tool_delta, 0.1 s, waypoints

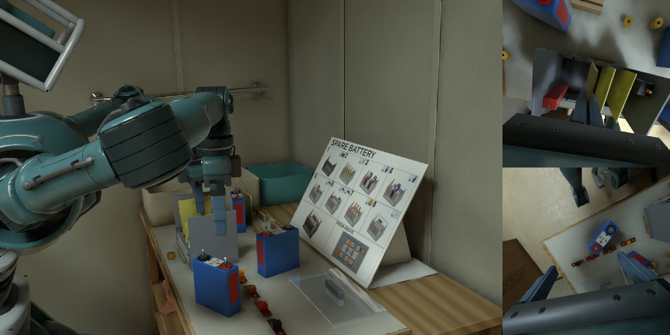R -74 286 814, -1 100 0, -13 0 99, 110. L -152 378 1158, 6 100 2, 33 0 -94, 2. Base. Camera 1289, -1 23 97, 100 5 0

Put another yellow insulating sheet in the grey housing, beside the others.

R500500500500500499500 L499499505500500500498 B500500500
